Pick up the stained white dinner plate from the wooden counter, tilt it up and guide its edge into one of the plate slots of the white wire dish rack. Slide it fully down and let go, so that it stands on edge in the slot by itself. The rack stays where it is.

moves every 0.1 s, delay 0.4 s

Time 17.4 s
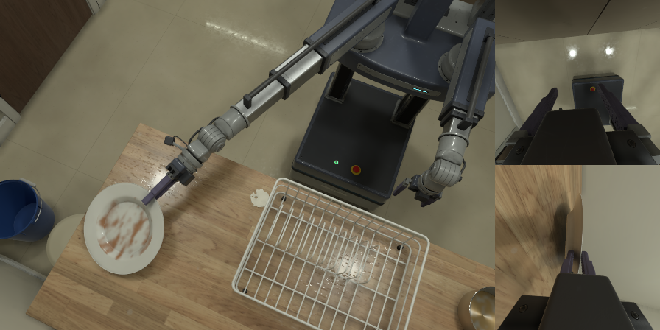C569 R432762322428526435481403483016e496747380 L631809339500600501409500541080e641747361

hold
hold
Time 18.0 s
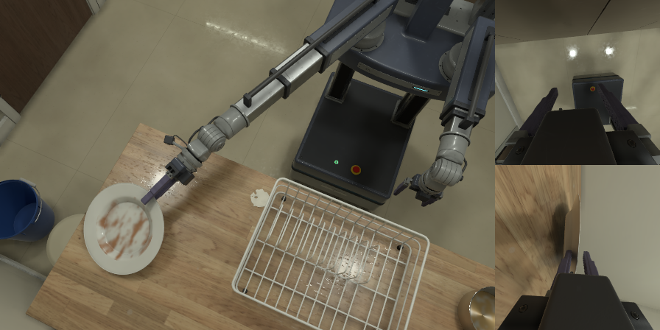C569 R432762322428526435481403483018e496745380 L631808339500600501409500541080e641745361

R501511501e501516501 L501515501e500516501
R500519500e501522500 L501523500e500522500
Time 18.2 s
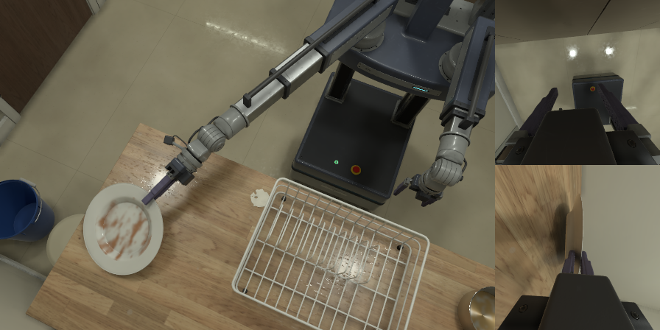C569 R432762322429526435480404482009e496745380 L631808339500600501409500541080e641745361

R501523500e501525500 L501528500e500525500
R501522501e501525500 L501528500e500525500
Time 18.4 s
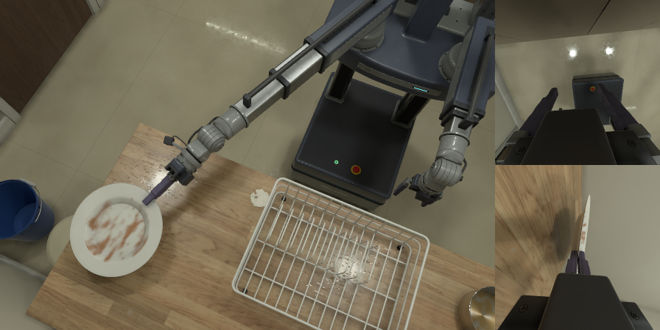C569 R432763322429527435480404482003e495745380 L631808339500600501409500541080e641745361

R501517501e502525501 L500524500e499525500
R501509501e502518501 L500517500e499518500
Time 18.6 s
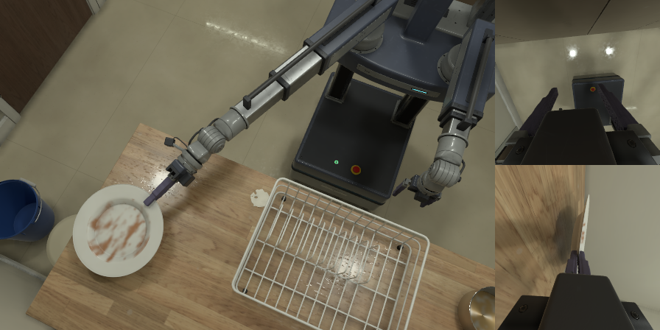C569 R432766322429527435480404482002e495748380 L631812339500600501409500541080e641748361

hold
R500499500
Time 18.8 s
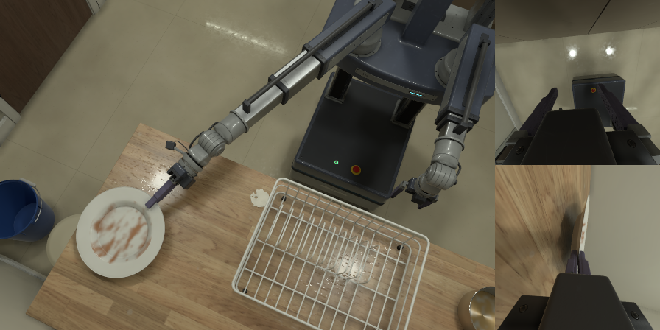C569 R432772322429528436479404481002e495753379 L631817339500600501409500541080e641753361

hold
hold
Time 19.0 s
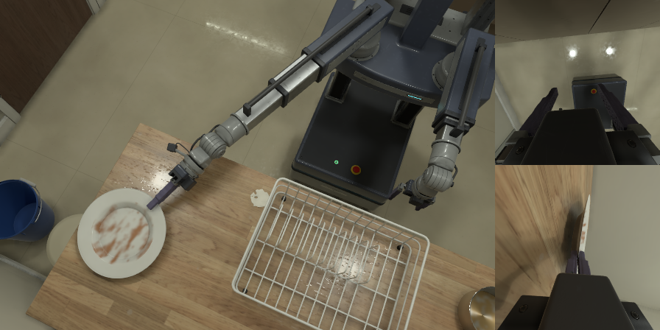C569 R432775322428526435481403483002e495758380 L631822339500600501409500541080e641758361

hold
R500498500500500500534
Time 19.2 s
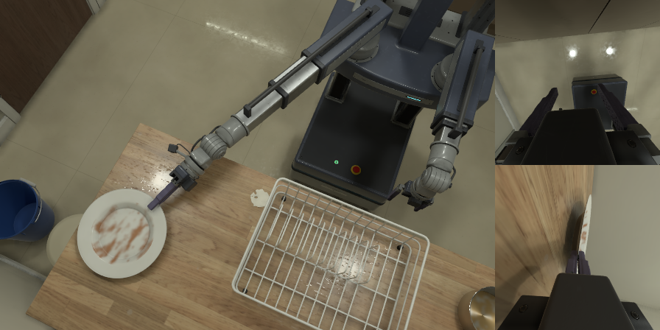C569 R432776323428525435481403483002e496760380 L631823339500600501409500541080e641760361

hold
hold
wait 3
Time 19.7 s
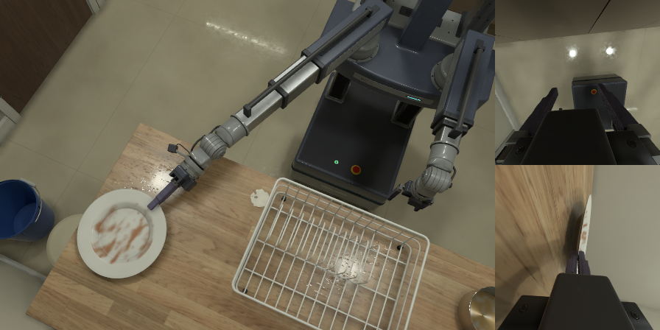C569 R432776322428525435481403483002e496760380 L631823339500600501409500541080e641760361

hold
hold
hold
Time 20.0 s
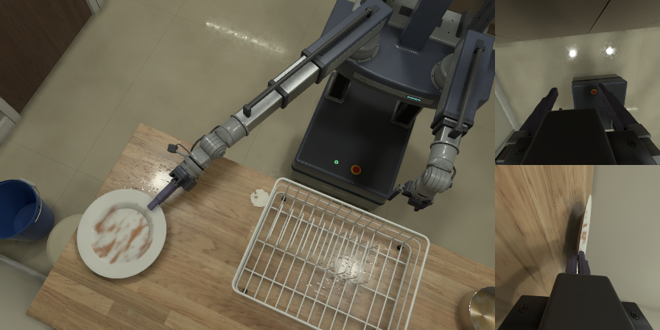C569 R432776322428525435481403483002e495760380 L631823339500600501409500541080e641760361

R501499500
hold
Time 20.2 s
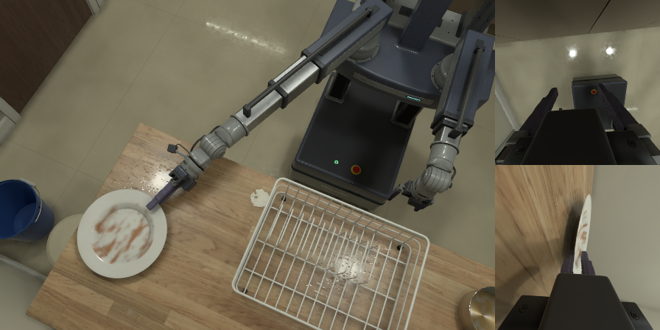C569 R432776322428525435481403483018e495760380 L631823339500600501409500541080e641760361

hold
hold
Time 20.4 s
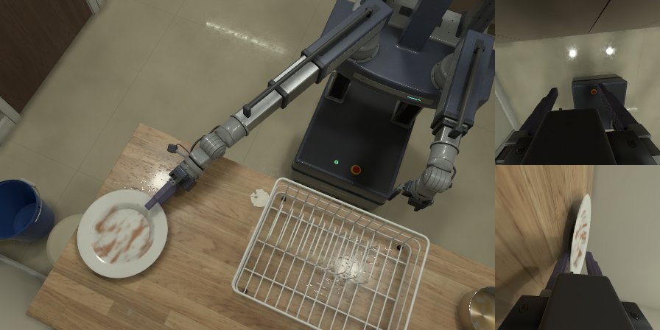C569 R432776322428525435481403483036e495760380 L631823339500600501409500541080e641760361

R497499498
R494499496
R493499496
R496499497
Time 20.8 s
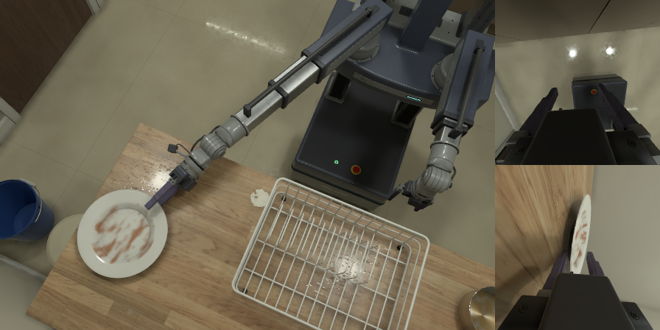C569 R432776322428525435481403483036e496760380 L631823339500600501409500541080e641760361

hold
R500499499500500500464
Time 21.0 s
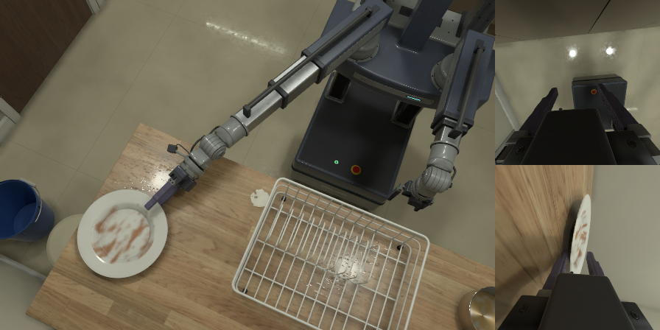C569 R432776322428525435481403483036e495760380 L631823339500600501409500541080e641760361

hold
hold
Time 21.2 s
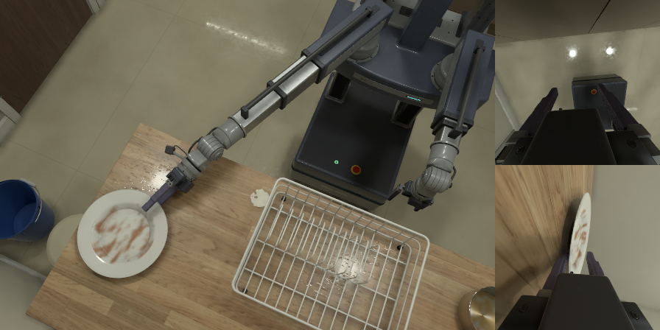C569 R430776321428525435481403483036e494760379 L631823339500600501409500541080e641760361

R500499500
hold
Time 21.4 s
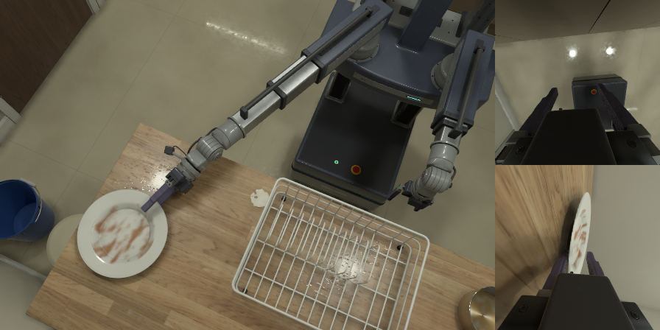C569 R430776321428525435481403483036e493760378 L631823339500600501409500541080e641760361

hold
hold
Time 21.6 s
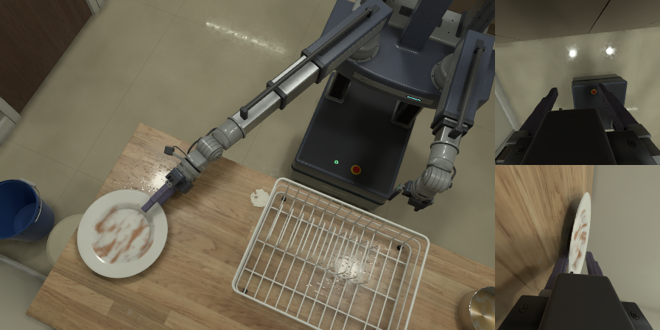C569 R430776321428526435481403483029e493760378 L631823339500600501409500541080e641760361

hold
hold
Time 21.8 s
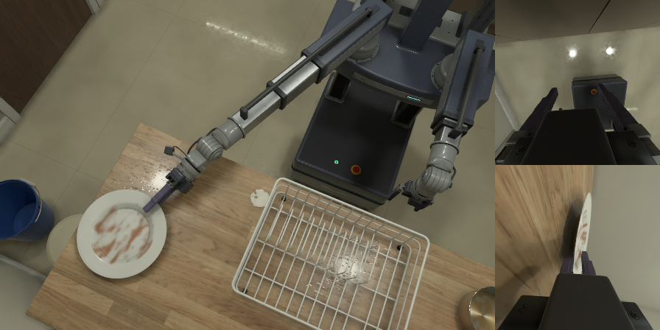C569 R430776321429526435481403483011e493760378 L631823339500600501409500541080e641760361

hold
R500496500 L501497500
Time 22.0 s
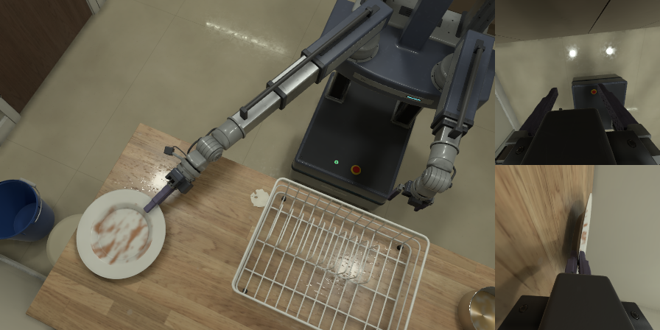C569 R430776321429526435481403483003e493760378 L631823339500600501409500541080e641760361

R500490500e501491499 L501490500e500491501
R501480500e501483499 L501481501e500483501
R501472500e501477500 L500474501e500477501
R501466500e502475500 L501470501e500475501
R501465501498500502500e502475501 L501471500e500475500
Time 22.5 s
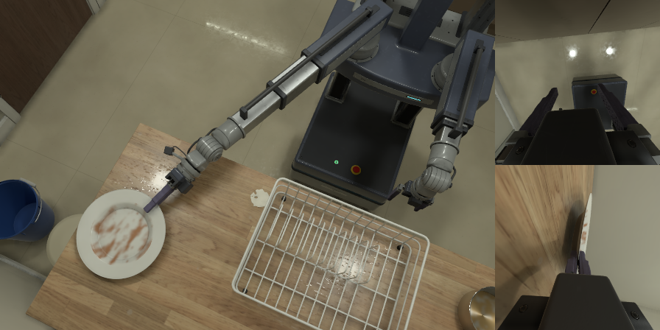C569 R430776321429526435481403483003e493760378 L631823339500600501409500541080e641760361

R501470501e502476501 L501475500e500476500
R501479501498500502500e501484500 L500483500e500484500
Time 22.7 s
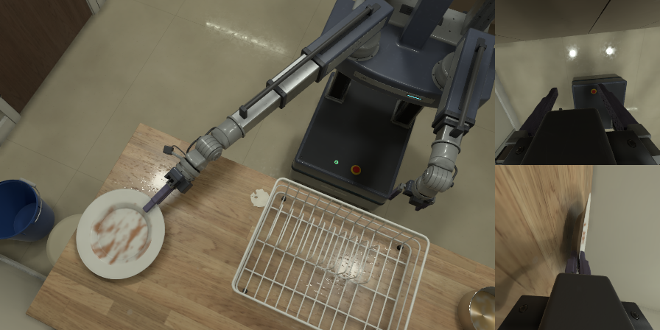C569 R430774321429527435480404482003e493757378 L631820338500600501409500541080e641757361

hold
hold
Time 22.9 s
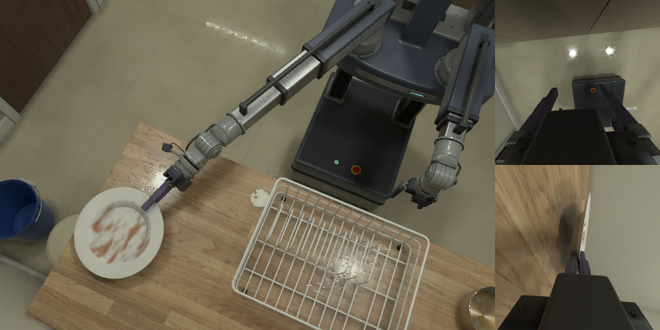C569 R430769320429527435480404482003e493752378 L631815339500600501409500541080e641752361

hold
R501494501498500503500
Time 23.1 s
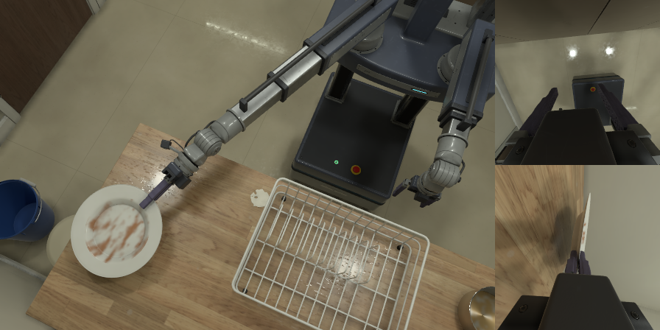C569 R430764321429527435480404482003e493747378 L631810339500600501409500541080e641747361

hold
hold
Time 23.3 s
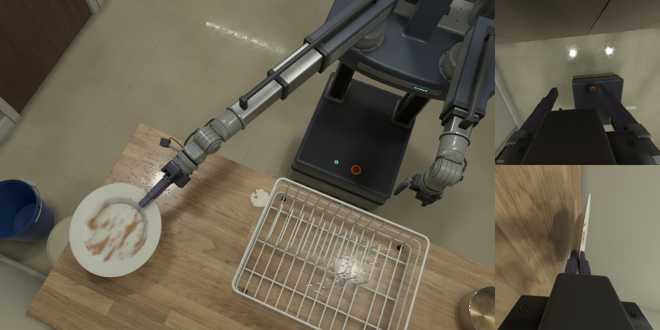C569 R430762321429527435480404482003e493745378 L631808339500600501409500541080e641745361

R501493500 L501497501
R501490500e501495500 L501494501e500495501
R501486500e501491500 L501490500e500491501
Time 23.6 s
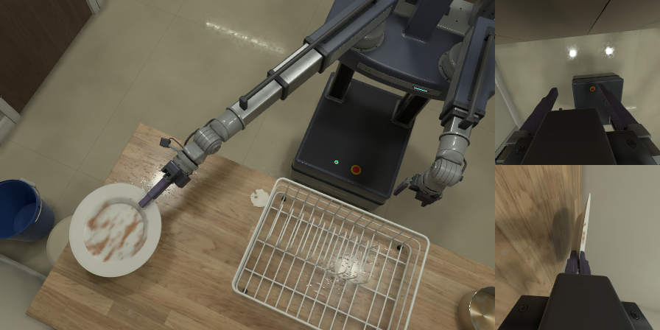C569 R430762321428526435480404482003e493745378 L631808339500600501409500541080e641745361

R501482500e501486500 L501485500e500486500
R501478500e501483500 L501482500e500483500
R501475501e501480500 L501478501e500480501
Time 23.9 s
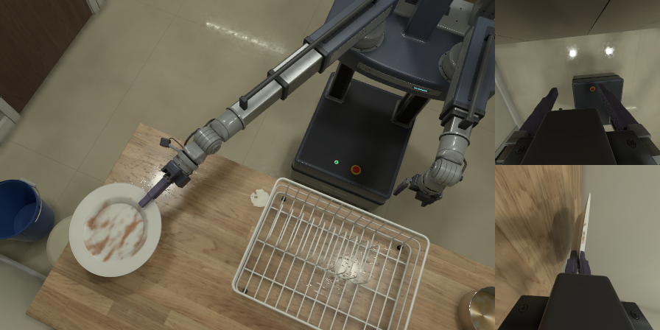C569 R430762321428526435481404482003e493745378 L631808339500600501409500541080e641745361

R501471501e501478501 L501475501e500478501
R501468501e501476501 L501472501e500476501
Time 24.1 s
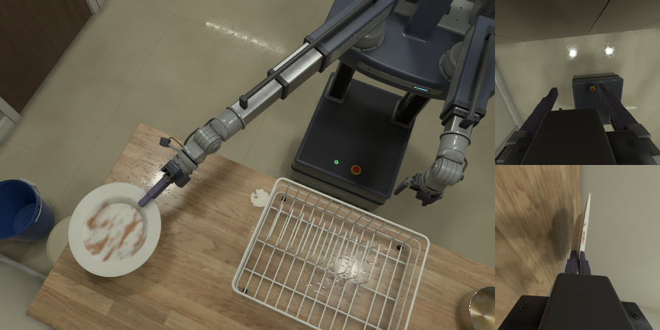C569 R430761321428526435481404482003e493744378 L631807339500600501409500541080e641744361

R501465500e501475501 L501469500e500475500
R501464500e502475501 L501467500e500475500
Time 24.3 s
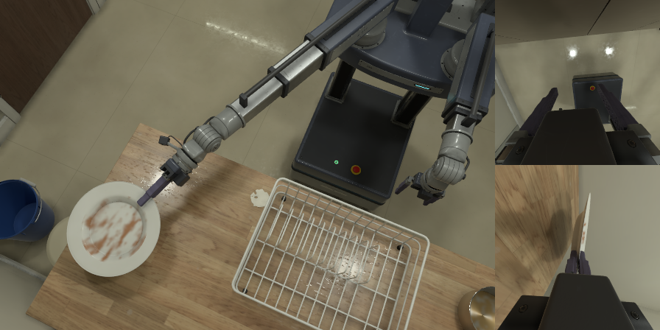C569 R430758320428526435480404482003e493741378 L631804339500600501409500541080e641741361

R501465500e502475501 L501467500e500475500
R501466501e501475501 L501467501e500475501
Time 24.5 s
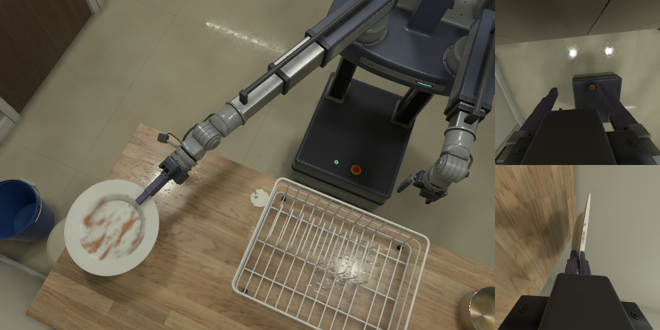C569 R430754321428526435480404482003e493737378 L631799339500600501409500541080e641737361

R501469501e501475501 L501468501e500475501
R501468501e501475501 L500467500e500475501
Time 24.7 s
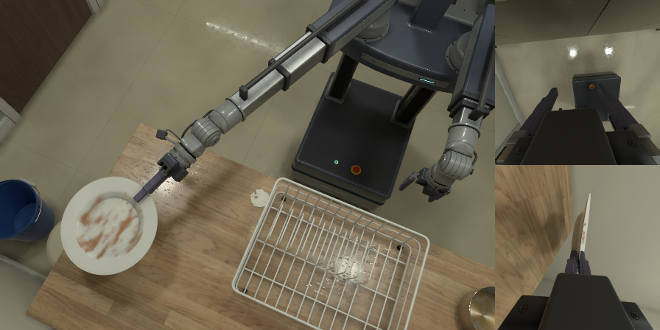C569 R430748321428526435481403483003e493732378 L631794339500600501409500541080e641732361

R501468500e501475500 L500468500e499475500
R501467500e501475500 L501468500e500475500
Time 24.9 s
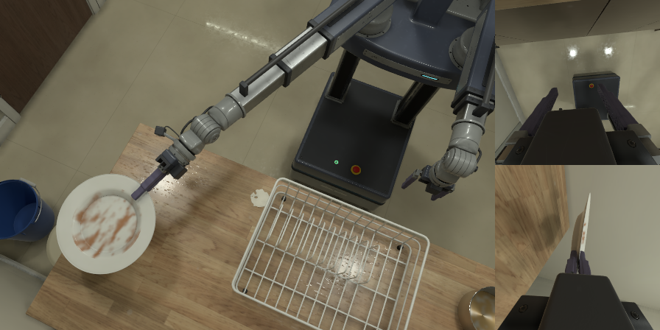C569 R430742320428525435482403483003e493726378 L631789339500600501409500541080e641726361

R501468500e501475500 L501468501e500475501
R501468501e501475501 L501468501e500475501
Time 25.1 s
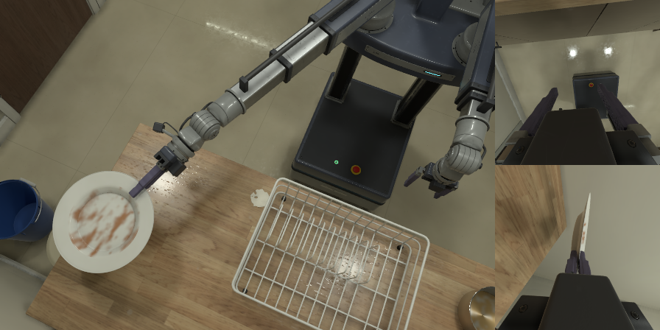C569 R430738321428525435482403483003e493722378 L631784339500600501409500541080e641722361

R501468501e501475501 L501468501e500475501
R501467501e501475501 L501467500e500475500
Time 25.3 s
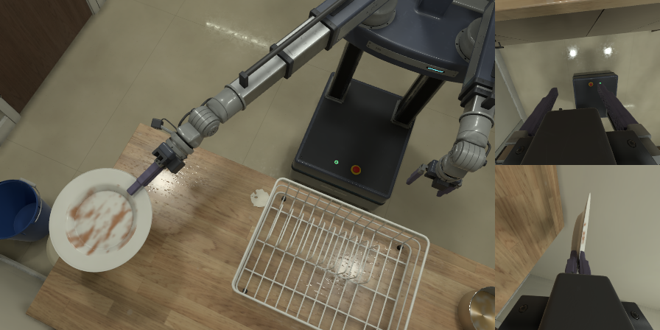C569 R430733321428525435482403483003e493717378 L631779339500600501409500541080e641717361

R501467501e501475501 L501467500e500475500
R501467501e501475501 L501467500e500475500
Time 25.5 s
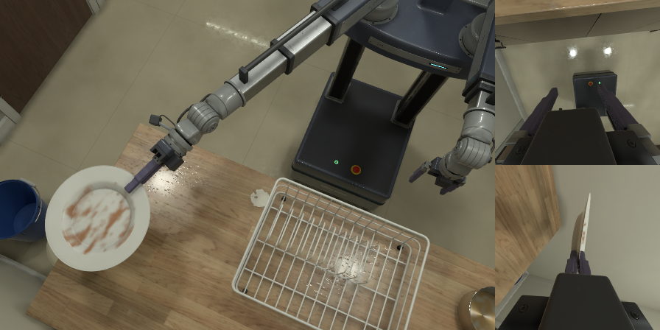C569 R430728320428525435482403483003e493712378 L631774339500600501409500541080e641712361

R501468501e501475500 L501468501e500475501
R501468500e501475500 L501468501e500475501
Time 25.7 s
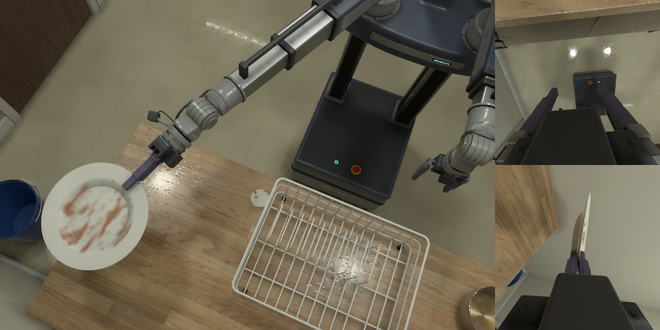C569 R430723321428525435481403483003e493707378 L631769339500600501409500541080e641707361

R502467500e501475500 L501467500e500475501
R502467500e501475500 L501467500e500475500
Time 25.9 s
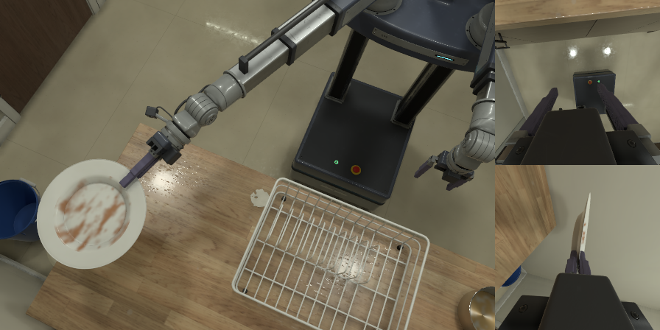C569 R430718321428525435482403483003e493702378 L631764339500600501409500541080e641702361

R501467501e501475501 L501467500e500475500
R501467501e501475501 L501467501e500475501
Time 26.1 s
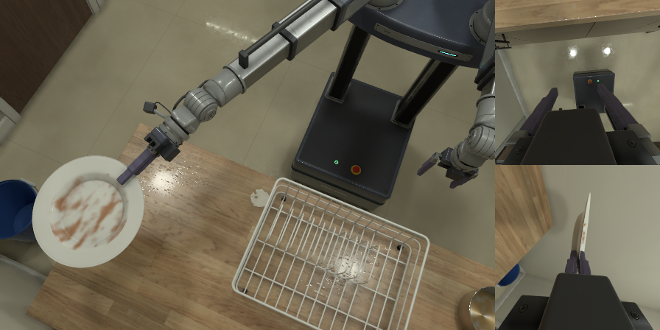C569 R430713321428525435482403483003e493697378 L631759339500600501409500541080e641697361

R501467501e501475501 L501467501e500475501
R501468501e501475500 L501468501e500475501
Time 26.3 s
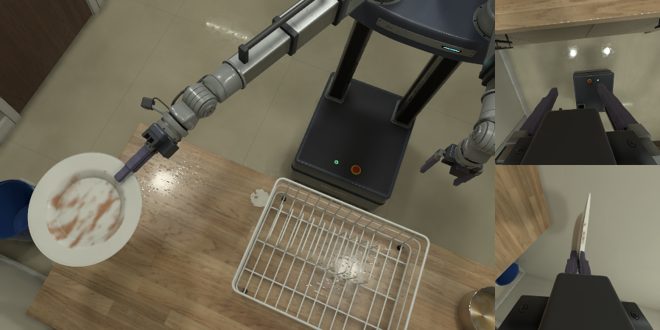C569 R430708321428525435482403483003e493692378 L631754339500600501409500541080e641692361

R501468500e501475500 L501468500e500475501
R501468500e501475500 L501467500e500475500
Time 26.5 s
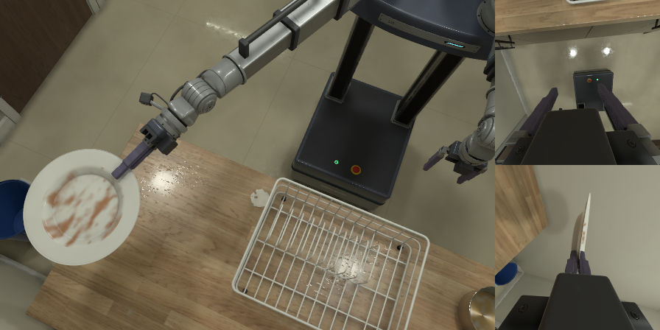C569 R430703320428525435482403483003e493687378 L631749338500600501409500541080e641687361

R501468500e501475500 L501468500e500475501
R502468501e501475501 L501468501e500475501
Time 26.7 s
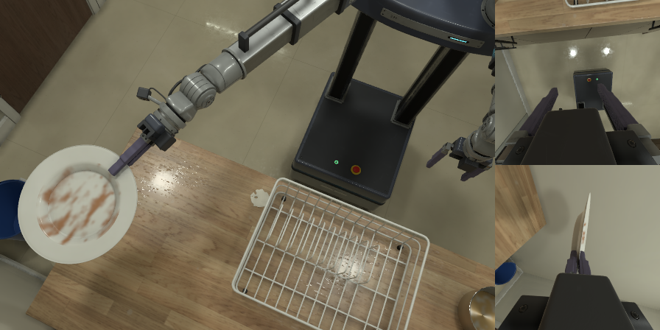C569 R430697321428525435482403483003e493681378 L631744339500600501409500541080e641681361

R502467501e501475501 L501467501e500475501
R501468501e501475501 L501468501e500475501
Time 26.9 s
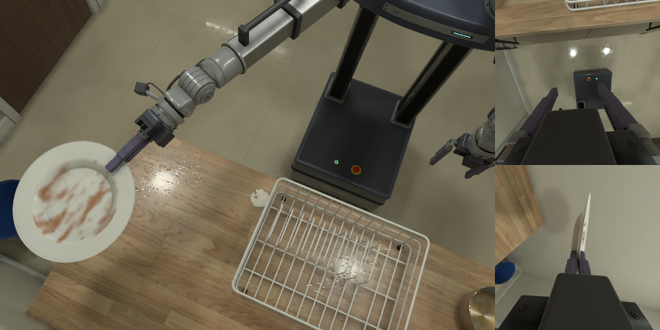C569 R430693321428525435482403483003e493677378 L631739339500600501409500541080e641677361

R501468501e500475500 L501468500e500475501
R501468501e501475500 L501468500e500475501
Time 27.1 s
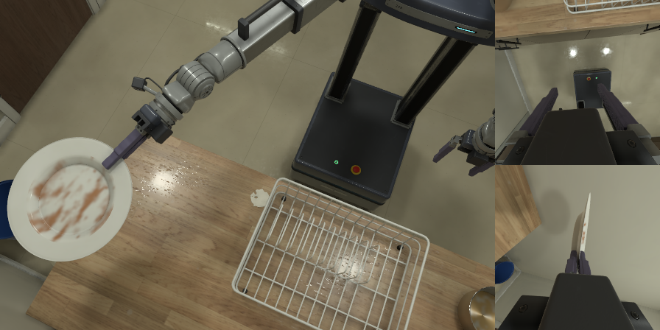C569 R430688320428525435482403483003e493672378 L631734338500600501409500541080e641672361

R501467501e501475501 L501468501e500475501
R501468500e501475500 L501469501e500475501
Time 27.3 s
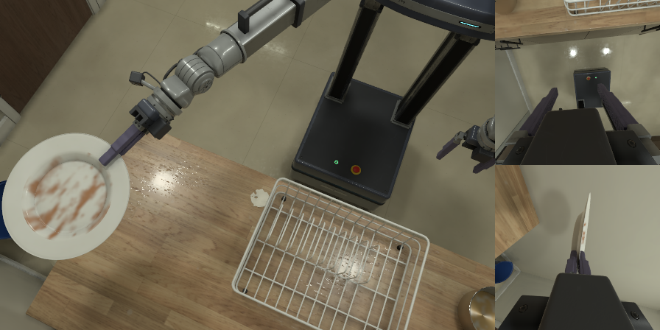C569 R430683321428525435481403483003e493667378 L631729339500600501409500541080e641667361

R501470500e500475500 L501471501e500475501
R502474501e500476500 L501475500e500476501
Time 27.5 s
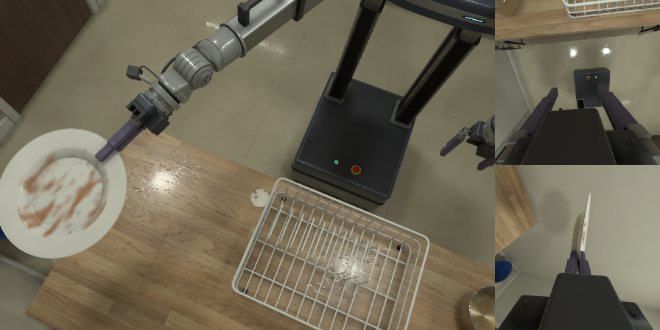C569 R430678321428525435481403483003e493662378 L631724339500600501409500541080e641662361

R502479501e501481500 L501480500e500481501
R501483501e501487500 L502486500e500487501
